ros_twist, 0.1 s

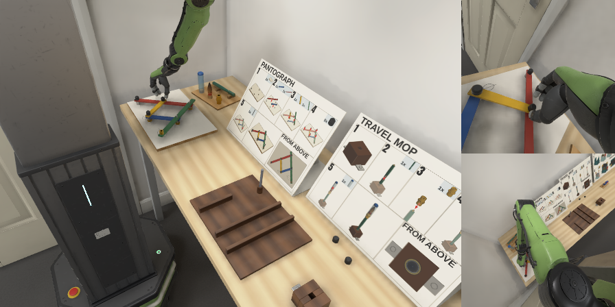R 214 -402 77, 0 0 -100, 90 43 0, 29, tips 15 24 125, 23 69 125, 6 69 125, -10 40 66. Base. Camera -974 -20 755, 66 -40 -64, -52 -86 0

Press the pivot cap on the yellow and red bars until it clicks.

twist: {linear: {x: 0.003, y: -0.001, z: -0.048}, angular: {x: 0.00, y: 0.00, z: 0.00}}
gripper: {position: 0.029}
thumb: {thumb_x: 0.000, thumb_y: 0.000, thumb_z: 0.000}
index: {index_x: 0.000, index_y: 0.000, index_z: 0.000}
middle: {middle_x: 0.000, middle_y: 0.000, middle_z: 0.000}
ring: {ring_x: 0.000, ring_y: 0.000, ring_z: 0.000}
cmd_vel: {linear: {x: 0.000, y: 0.000}, angular: {z: 0.00}}
